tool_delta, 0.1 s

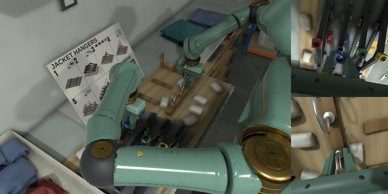R 203 764 895, 0 100 0, -84 0 55, 19. L -61 647 547, 0 100 0, 84 0 -54, 24. Base. Camera 807, 0 69 72, 100 1 0

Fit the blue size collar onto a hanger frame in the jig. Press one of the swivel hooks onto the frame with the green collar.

R500500500500500500481 L504502512500500501476 B500500500
